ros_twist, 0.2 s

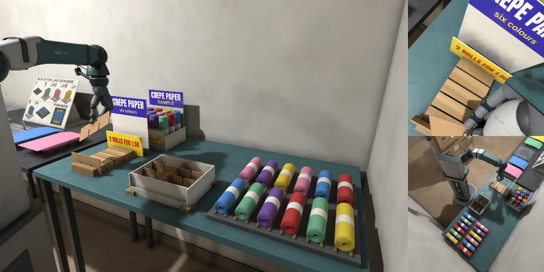R -59 -549 173, 32 51 -80, -43 -67 -60, 0, tips 14 41 124, 21 53 125, 4 53 125. Base. Camera -580 325 432, 11 -94 -32, -99 -12 0

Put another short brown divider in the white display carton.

twist: {linear: {x: -0.031, y: 0.000, z: 0.001}, angular: {x: 0.00, y: 0.00, z: -0.02}}
gripper: {position: 0.000}
thumb: {thumb_x: 0.000, thumb_y: 0.000, thumb_z: 0.000}
index: {index_x: 0.000, index_y: 0.000, index_z: 0.000}
middle: {middle_x: 0.000, middle_y: 0.000, middle_z: 0.000}
cmd_vel: {linear: {x: 0.006, y: 0.000}, angular: {z: -0.01}}
